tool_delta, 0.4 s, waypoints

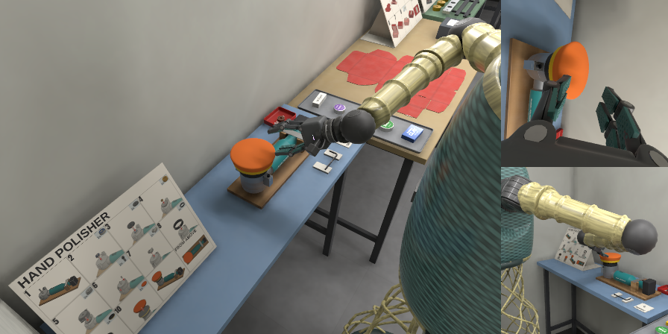R 57 707 820, -84 43 33, -29 -87 39, 57. Base. Camera 929, -3 71 71, 100 4 0

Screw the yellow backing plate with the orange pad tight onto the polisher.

R490479490475520482495
